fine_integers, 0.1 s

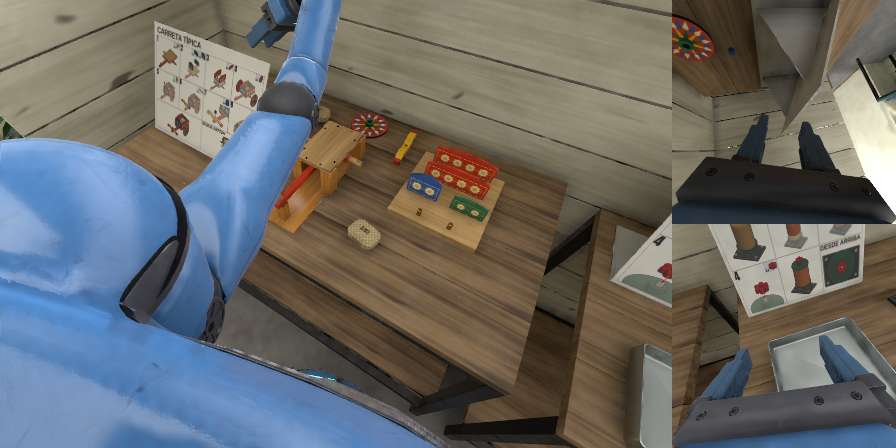R 453 -441 106, 81 -14 -57, -17 -99 0, 94. L 656 603 292, -22 75 -63, -94 2 35, 44. Base. Head 32 55. Camera 91 38 633, 49 30 -82, 53 -85 0
45323,-44076,10642,27072,-2352,14138,9400,65571,60308,29205,-16387,19690,11277,4354,0,0,0,5577,9616

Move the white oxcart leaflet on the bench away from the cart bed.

45315,-44090,10640,27076,-2355,14132,9400,64496,61983,29811,-15746,20206,12747,4354,1,-9,-2,5565,9612
